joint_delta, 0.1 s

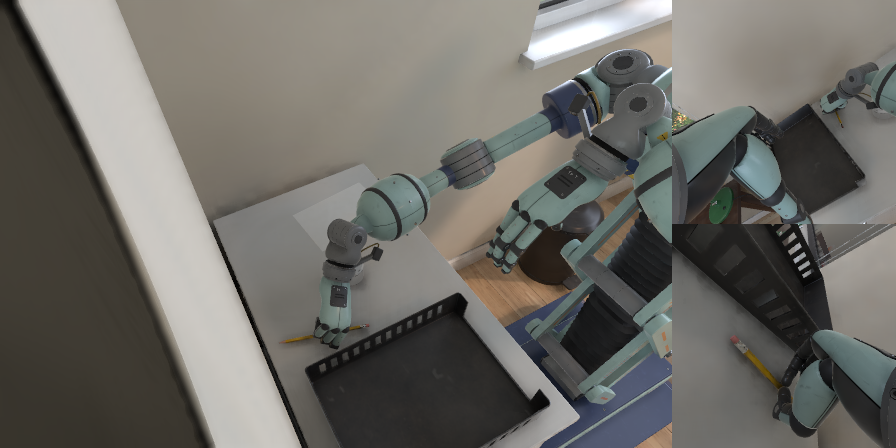R joints 66 13 -40 37 66 -55 -74, 791 -166 7, 40 -14 -90, 34 94 1, 0, tips 18 37 106, 19 53 107, 7 43 69, -10 40 60. L joints 100 17 -67 105 67 -109 79, 504 -3 314, 0 0 -100, -100 0 0, 96, tips 15 12 123, 21 -106 124, 4 -106 125, -13 -107 122. Torso joints 408. Camera 917 274 844, -25 -62 -74, -89 44 -7

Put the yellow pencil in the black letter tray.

R506507499522494485520501t500501499i500499499m500500498r500501498
